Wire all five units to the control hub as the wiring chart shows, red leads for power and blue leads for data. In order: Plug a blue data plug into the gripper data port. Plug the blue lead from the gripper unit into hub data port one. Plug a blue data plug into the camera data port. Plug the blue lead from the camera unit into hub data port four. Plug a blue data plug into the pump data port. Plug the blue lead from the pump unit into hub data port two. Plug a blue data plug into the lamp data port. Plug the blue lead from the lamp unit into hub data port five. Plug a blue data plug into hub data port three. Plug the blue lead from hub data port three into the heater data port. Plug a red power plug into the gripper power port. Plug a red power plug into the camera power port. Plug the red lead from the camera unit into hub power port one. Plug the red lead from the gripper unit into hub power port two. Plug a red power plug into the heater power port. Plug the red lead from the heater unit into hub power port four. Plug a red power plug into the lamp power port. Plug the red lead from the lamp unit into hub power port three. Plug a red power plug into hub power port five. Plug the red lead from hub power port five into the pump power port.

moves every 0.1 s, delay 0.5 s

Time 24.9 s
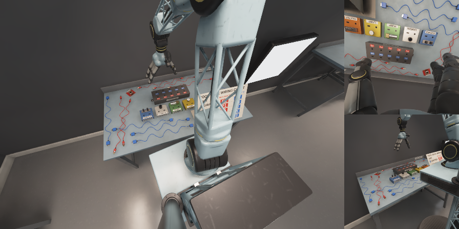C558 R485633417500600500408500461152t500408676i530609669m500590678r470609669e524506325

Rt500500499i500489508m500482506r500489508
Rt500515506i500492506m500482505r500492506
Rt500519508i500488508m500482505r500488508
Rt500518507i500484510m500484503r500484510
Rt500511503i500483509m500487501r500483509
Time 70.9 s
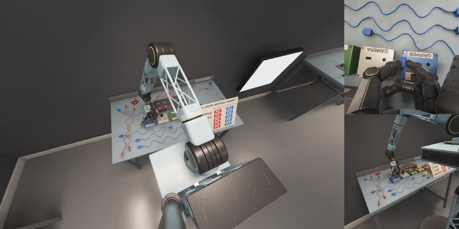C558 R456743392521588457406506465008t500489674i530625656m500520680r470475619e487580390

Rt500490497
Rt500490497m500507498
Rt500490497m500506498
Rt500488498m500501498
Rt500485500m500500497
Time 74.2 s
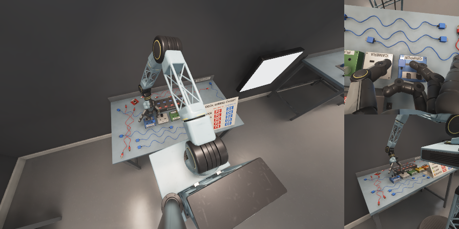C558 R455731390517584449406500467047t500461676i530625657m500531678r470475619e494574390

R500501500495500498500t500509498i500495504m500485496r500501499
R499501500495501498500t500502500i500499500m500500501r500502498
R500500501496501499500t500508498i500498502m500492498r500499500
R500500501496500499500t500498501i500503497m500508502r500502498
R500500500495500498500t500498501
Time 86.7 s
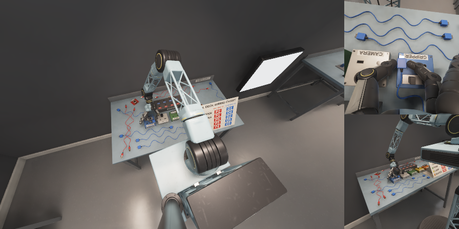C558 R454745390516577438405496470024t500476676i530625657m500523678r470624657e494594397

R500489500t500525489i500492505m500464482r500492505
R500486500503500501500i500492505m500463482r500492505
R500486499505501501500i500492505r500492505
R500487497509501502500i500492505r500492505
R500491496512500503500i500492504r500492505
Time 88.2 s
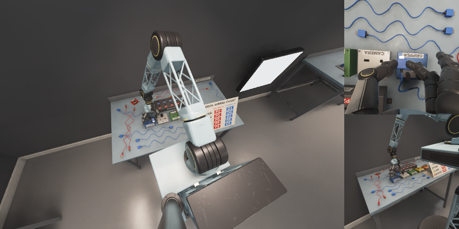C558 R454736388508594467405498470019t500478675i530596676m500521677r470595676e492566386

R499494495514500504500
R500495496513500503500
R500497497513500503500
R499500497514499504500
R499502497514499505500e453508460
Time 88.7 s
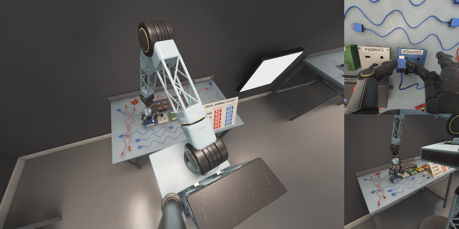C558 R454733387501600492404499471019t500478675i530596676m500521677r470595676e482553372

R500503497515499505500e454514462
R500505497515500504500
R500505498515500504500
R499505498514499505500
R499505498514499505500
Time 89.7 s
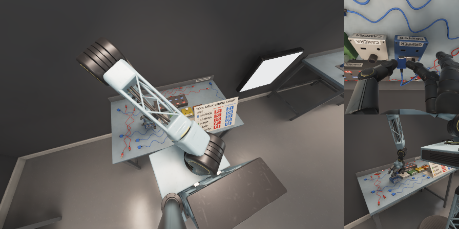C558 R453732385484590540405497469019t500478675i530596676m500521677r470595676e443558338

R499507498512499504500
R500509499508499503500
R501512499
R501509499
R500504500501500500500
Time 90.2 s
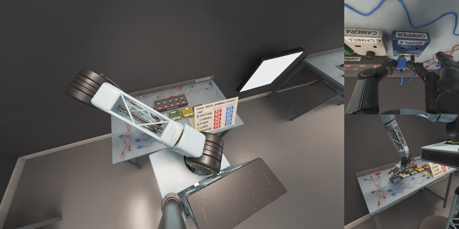C558 R452734384476577559406496467019t500478675i530596676m500521677r470595676e426576325

hold
R501500500
hold
hold
hold
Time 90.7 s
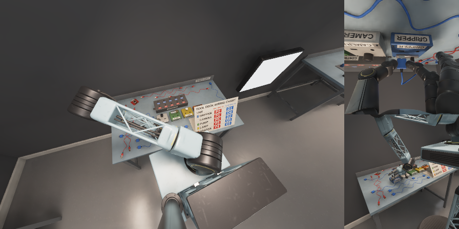C558 R452738384472567569406496465019t500478675i530596676m500521677r470595676e420590320

hold
R500500500
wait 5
R500501500
R500502501
R499504501
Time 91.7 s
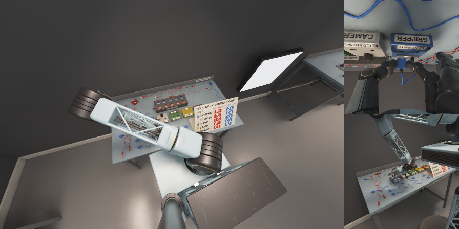C558 R452738384472566569406496465019t500478675i530596676m500521677r470595676e420590320

R500505501
R500505500
R500504500
R500503500
R500502500
R500502500
R500502500
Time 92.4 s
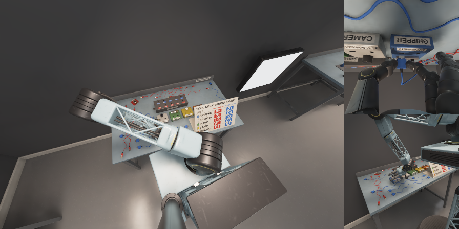C558 R451740384472566569406496466019t500478675i530596676m500521677r470595676e419592320

hold
R500501500
R500502500
hold
R500502500
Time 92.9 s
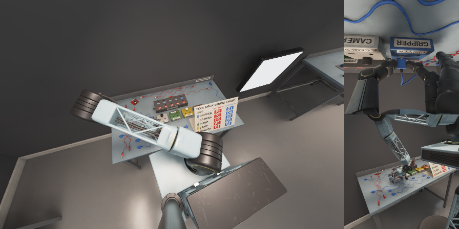C558 R451742384472566569406496465019t500478675i530596676m500521677r470595676e419594321

R501502500
R500500500
hold
hold
hold
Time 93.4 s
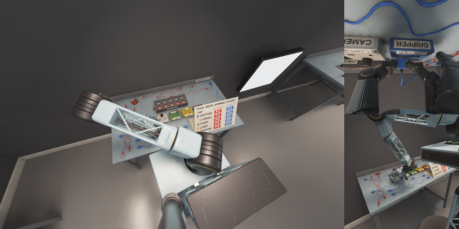C558 R451743384472566569406496466019t500478675i530596676m500521677r470595676e419595321

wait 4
R501500500
R501501500
hold
R501502500
hold
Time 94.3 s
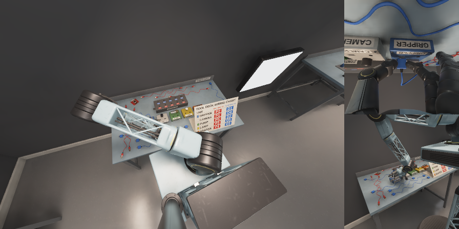C558 R451743384472566569406496466019t500478675i530596676m500520677r470595676e419595321

R501503500
hold
R500503501
R500503501
R500504500
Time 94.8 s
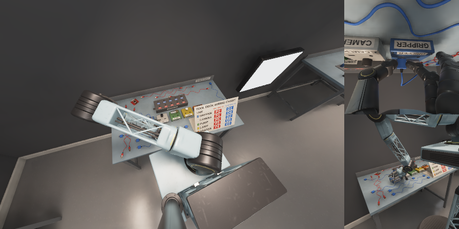C558 R451743384472566569406496465019t500478675i530596676m500521677r470595676e419595321

R500504500
R500504501
R500505501
hold
R500500501
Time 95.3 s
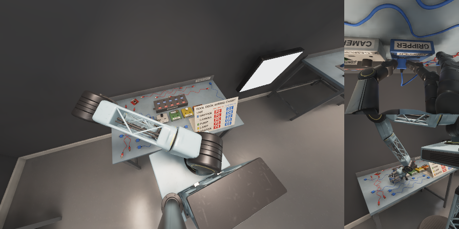C558 R451743384472566569406496465019t500478675i530596676m500521677r470595676e418596321

hold
hold
hold
hold
hold
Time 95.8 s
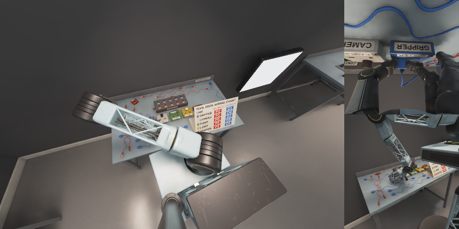C558 R452744384472566569406496465019t500479675i530596676m500521677r470595676e418597321

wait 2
R500501500
hold
R501502500
R501503500
hold
R500504500
hold
R500504501
R500504501
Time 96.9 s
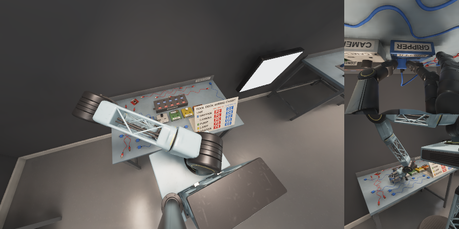C558 R452744384472566569406496465019t500479675i530596676m500521677r470595676e418597321

R500505501
hold
R500506501
hold
hold
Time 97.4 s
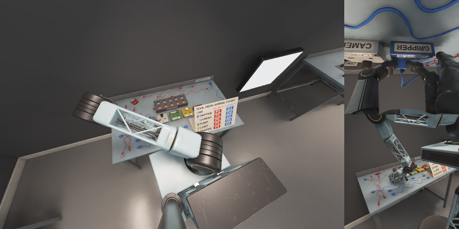C558 R451745384472566570406496465019t500479675i530596676m500521677r470595676e418597321

R500504501
R500503500
R500501500
R500499500
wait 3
Ri500508496r500507497
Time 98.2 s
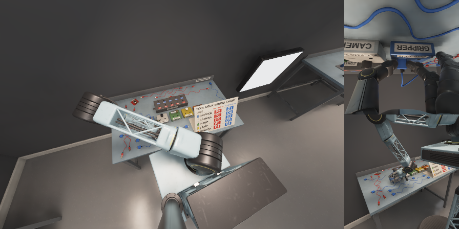C558 R451745384472566570406496465019t500479675i530596676m500521677r470595676e418597321

Ri500515491r500515492
Ri500515491r500515491
Ri500515491r500515491
Ri500514490r500514490
Ri500512491r500511492
Ri500510491r500510492
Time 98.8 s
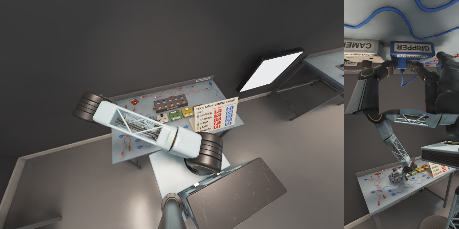C558 R452745384472566569406496465019t500479675i530599674m500521677r470598674e418597321

hold
hold
Rt500485500m500508500r500502498
Rt500487499m500506499
Rt500488498m500506498
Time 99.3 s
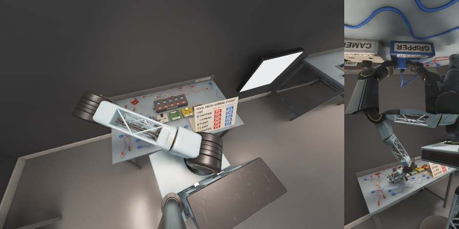C558 R452745384472566569406496465019t500479675i530620661m500521677r470619661e418597321

Rt500490499m500508499
Rt500497501m500507501
Rt500501502m500504502
Rm500501502
hold
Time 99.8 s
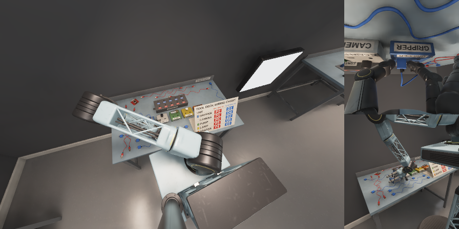C558 R452745384472566569406496465032t500470674i530626655m500525676r470625656e418597321

hold
hold
hold
R501496498
R503492495
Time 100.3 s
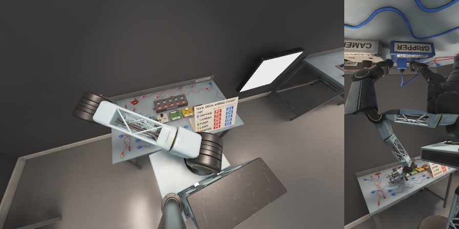C558 R452745384472566569406496465042t500466675i530626655m500532677r470626656e418597321

R504488491
R505486489
R505485489
R505485489
R505487490
R503490493
R502495496
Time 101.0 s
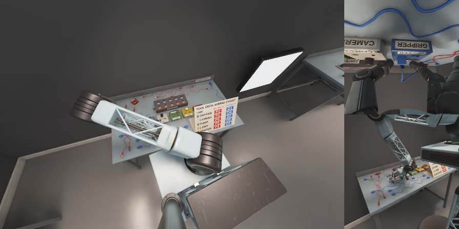C558 R452742382472566569406496465041t500467675i530626655m500531678r470626656e418594320

R501498499
hold
hold
Rr500494505
Rr500486511
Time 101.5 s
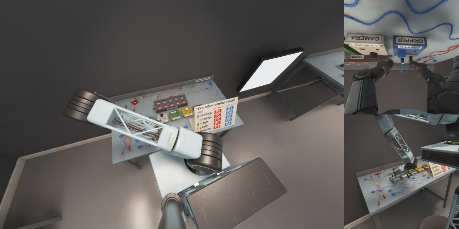C558 R455734377472566569406496465041t500467675i530626655m500531678r470626656e419588316

Rr500486511
Rr500486510
Rr500485509
Rr500485509
Rr500484508
Rr500484507
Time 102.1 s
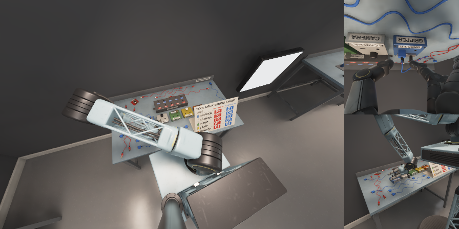C558 R455734376472566569406496465041t500467675i530626655m500531678r470618662e419587316

Rr500484507
Rr500484506
Rr500483505
Rr500483504
Rr500483503
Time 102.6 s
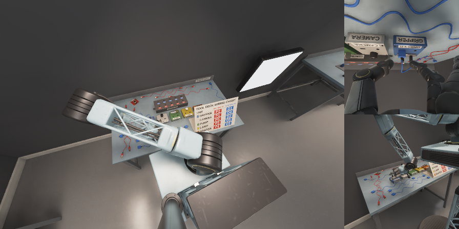C558 R455734376472566569406496465041t500467675i530626655m500531678r470598675e419587316

R497498501497502500500r500483503
R494496502495504500500r500483502
R491493504492507500500r500483501
R489491504490509500500r500483500
R487489504489510500500r500483500
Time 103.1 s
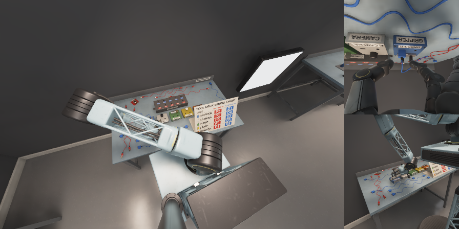C558 R455734376472566569406496465041t500467675i530626655m500531678r470573683e419587316

R486488505488510500500r500483499
R486488505487510500500r500483498
R486488506486511500500r500483497
R485488506486511500500r500484497
R485488505487511500500r500484496
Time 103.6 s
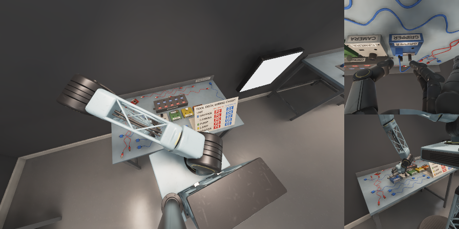C558 R451731378479574564403492477040t500467675i530626655m500531678r470545686e425574318

R486488505487510500500r500484495
R486488505487510500500r500485494
R486488506487511500500r500485494
R485488506487511500500r500485493
R485488506487511500500r500486493
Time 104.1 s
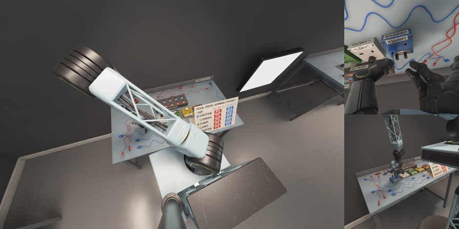C558 R443725380490587548401489498040t500467675i530626655m500531678r470521683e438554323

R486489507487511501500r500486492
R486490507487510501500r500489493
R486490507487510500500r500492494
R486489506487511500500r500495495
R485491506488511501500r500496495
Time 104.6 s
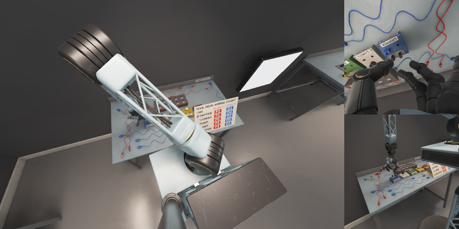C558 R436719382497596528402491520041t500467675i530626655m500531678r470498674e448544326

R484495509490512504500r500497496
R482500512493513506500r500497495
R480504514495513507500r500497496
R479507514496513507500r500498496
R478507515496514508500r500498495
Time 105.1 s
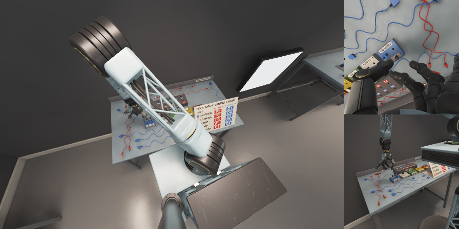C558 R429714385500600508408497539041t500467675i530626655m500531678r470484665e453542332

R478507516497515509500e507511522
R478508515497514509500r500498495
R478508515497514508500r500498495
R478508515497514508500r500498495
R479507515497514509500r500498495
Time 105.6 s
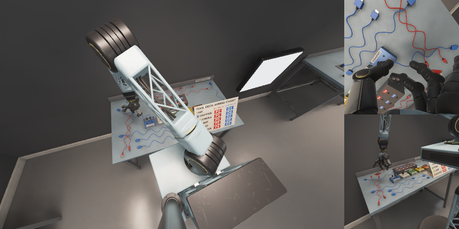C558 R418714390491600496420495559041t500467675i530626655m500531678r470480659e456546343

R479507514497514509500r500498495
R479507514497514509500r500499495
R478507514498515508500r500499495
R479508514498515508500r500499495
R479508514497514508500r500499495
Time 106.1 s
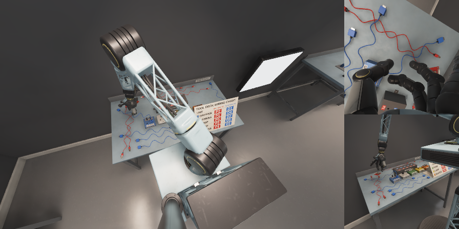C558 R406718398476597494439490579041t500467675i530626655m500531678r470477651e459553353

R479509514497514509500r500499495
R478508514497514509500r500499495
R478508514497514508500r500499495
R478507514497515508500r500500495
R478508512498515508500r500500495
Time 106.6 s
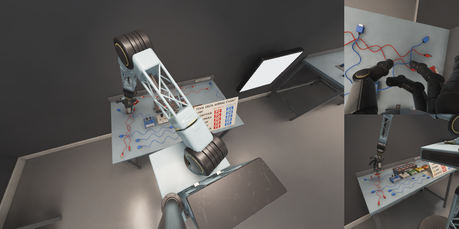C558 R393722407460592497466488593041t500467675i530626655m500531678r470475642e464559364

R479507513498514508500r500500495
R480507513498513508500r500500495
R481508511497512507500r500500495
R482507511497511507500r500500495
R482506511498511507500r500500495
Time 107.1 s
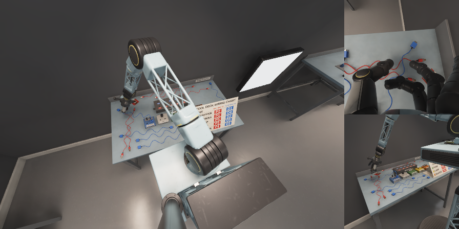C558 R381725413449586503490491599041t500467675i530626655m500531678r470473635e470569376

R481508513498512508500r500500495e542567530
R479511514499512509500r500501495e528565520
R478517510501510509500r500501495e521567514
R480520509502509510500r500501496e518569510
R484521507503507509500
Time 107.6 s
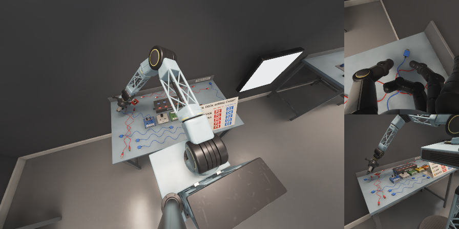C558 R369729420440579512516497599041t500467675i530626655m500531678r470474627e488588393

R486519505503505508500
R491512502502503506500
hold
R500501499501501501500
hold
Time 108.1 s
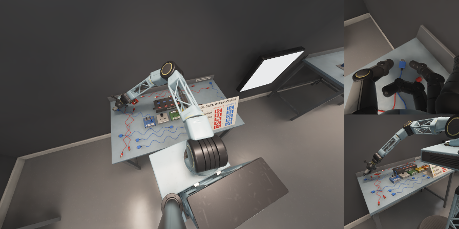C558 R359733426432569524534501594041t500467675i530626655m500531678r470475619e500616402

hold
hold
Rm500496500
Rm500494500
hold
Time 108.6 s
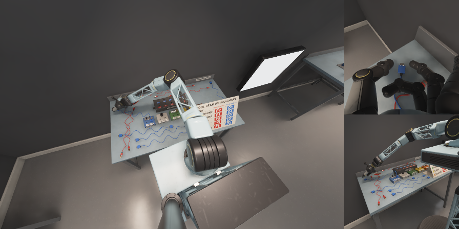C558 R355737428429565528537501593041t500467675i530626655m500531678r470475619e504633403

hold
hold
hold
hold
hold
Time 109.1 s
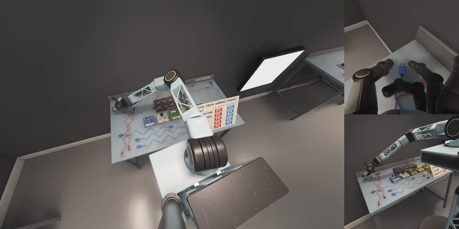C558 R355737427429564528537501593038t500467675i530626655m500528678r470475619e504633403

hold
R501503501
R501506501
R501510500500501500500
R501512499500502500500
R501515499
R501515500500502500500
R502515500
R501513500500502501500
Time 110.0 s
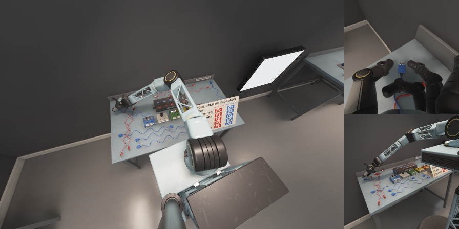C558 R356739428429564528538501593035t500467675i530626655m500525678r470475619e504634403

R501511500
R501508500
R501504500
hold
R500500500
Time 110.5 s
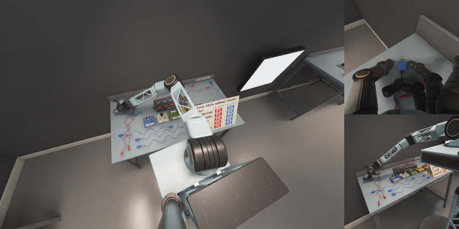C558 R356746428430565530540501592035t500467675i530626655m500525678r470475619e504641402

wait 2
R500500500
R500501500
R500502500
hold
R501501500
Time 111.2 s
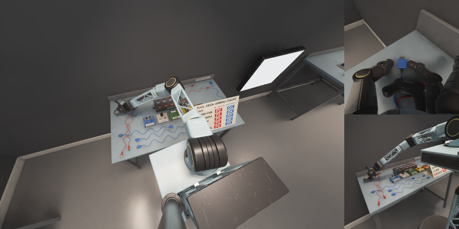C558 R356749427430564531541501591035t500467675i530626655m500525678r470475619e505646401

R500501500
R500502500
R500500500t500500501
hold
Rt500501501
Rt500501501
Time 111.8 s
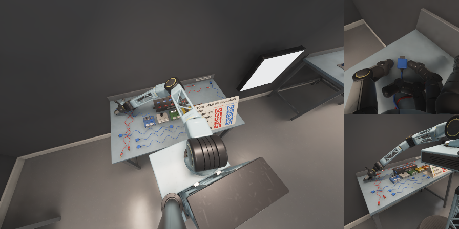C558 R357750427430564531541501591035t500467675i530626655m500525678r470475619e505647401

hold
hold
R500500500t500500499
Rt500499498
Rt500498498
hold
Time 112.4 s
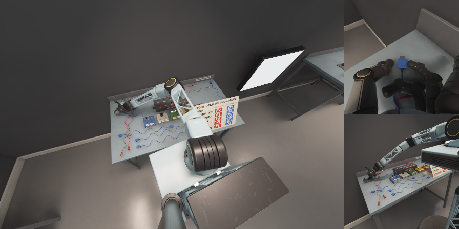C558 R356750427430564531541502591034t500468677i530626655m500525678r470475619e505647401

Rt500499500
Rt500500501
Rt500510501m500492501
Rt500519497m500485495
Rt500522494m500485495
Rt500523492m500485494
Rt500524490m500485494
Rt500524489m500484494
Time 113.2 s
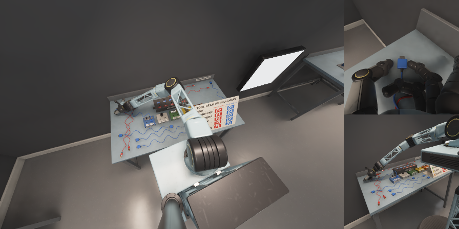C558 R356750427430564531541501591035t500466675i530626655m500525678r470475619e505647401

Rt500524488
Rt500524487
hold
Rt500520490m500476492
hold
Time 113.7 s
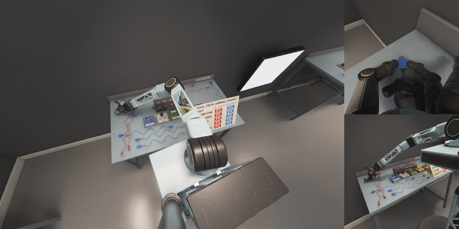C558 R356750427430564531541501591020t500481674i530626655m500524678r470475619e505647401

hold
hold
hold
Rt500487500m500499500
Rt500488499
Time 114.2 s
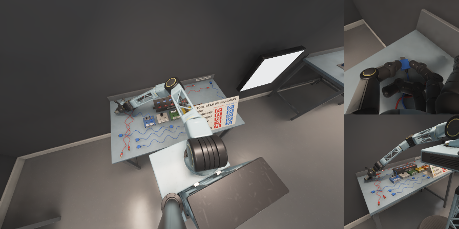C558 R356750427430564531541501591019t500489670i530626655m500531679r470475619e505647401

Rt500489498
Rt500490499
Rt500499501m500501500
Rt500503501
Rt500505501
Rt500504501
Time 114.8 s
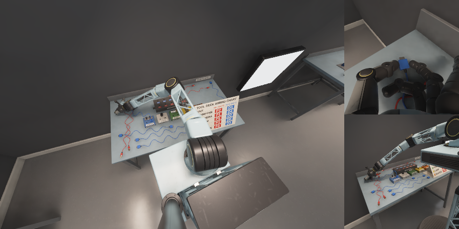C558 R357750427430564531541501591025t500482670i530626655m500530679r470475619e505647401

hold
hold
Rt500479505m500500498
Rt500479505
Rm500502498
